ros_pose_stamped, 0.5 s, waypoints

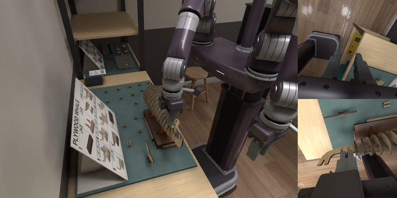R 444 145 215, 0 0 -100, -17 -99 0, 4. L 286 399 229, 1 -1 -100, 100 0 1, 32. Base. Camera 743 583 708, -35 -73 -59, -90 44 -1
right_pose: {position: {x: 0.4445, y: 0.1450, z: 0.2152}, orientation: {x: -0.996, y: 0.086, z: 0.000, w: 0.001}}
right_gripper: {position: 0.0037}
left_pose: {position: {x: 0.2865, y: 0.3992, z: 0.2292}, orientation: {x: 0.707, y: 0.707, z: 0.000, w: 0.005}}
left_gripper: {position: 0.0317}
base: {forward: 0.0000, left: 0.0000, turn_left: 0.000}

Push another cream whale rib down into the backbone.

right_pose: {position: {x: 0.4461, y: 0.1443, z: 0.1807}, orientation: {x: -0.995, y: 0.096, z: 0.001, w: -0.001}}
right_gripper: {position: 0.0063}
left_pose: {position: {x: 0.2867, y: 0.3992, z: 0.2292}, orientation: {x: 0.707, y: 0.707, z: 0.002, w: 0.000}}
base: {forward: 0.0001, left: 0.0001, turn_left: 0.000}
